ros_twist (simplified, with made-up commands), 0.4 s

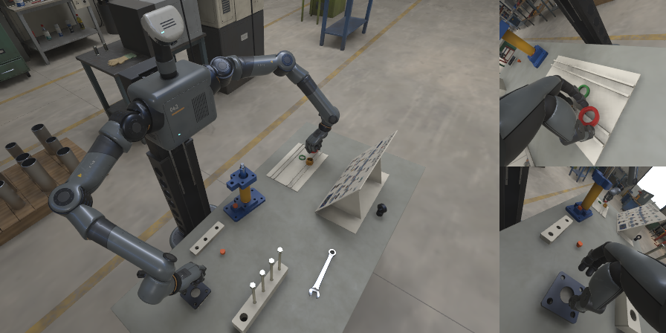R 437 -384 871, -1 0 -100, 0 100 0, 50, tips 17 13 124, 27 80 125, 6 80 124, -13 41 67. L 412 524 824, 13 12 -98, 43 89 16, 21, tips 16 -21 123, 26 -71 125, 6 -44 64, -13 -42 57. Base. Camera 896 -539 1839, -48 53 -70, 78 63 -6

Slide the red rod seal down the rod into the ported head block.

right_twist: {linear: {x: 0.000, y: 0.000, z: 0.000}, angular: {x: 0.00, y: 0.00, z: 0.00}}
right_gripper: {position: 0.050}
right_thumb: {thumb_x: 0.000, thumb_y: 0.000, thumb_z: 0.000}
right_index: {index_x: 0.000, index_y: 0.000, index_z: 0.000}
right_middle: {middle_x: 0.000, middle_y: 0.000, middle_z: 0.000}
right_ring: {ring_x: 0.000, ring_y: 0.000, ring_z: 0.000}
left_twist: {linear: {x: -0.001, y: -0.001, z: 0.011}, angular: {x: 0.00, y: 0.00, z: 0.00}}
left_gripper: {position: 0.005}
left_thumb: {thumb_x: 0.000, thumb_y: 0.000, thumb_z: 0.000}
left_index: {index_x: 0.000, index_y: 0.000, index_z: 0.000}
left_middle: {middle_x: 0.000, middle_y: 0.000, middle_z: 0.000}
left_ring: {ring_x: 0.000, ring_y: 0.000, ring_z: 0.000}
cmd_vel: {linear: {x: 0.000, y: 0.000}, angular: {z: 0.000}}
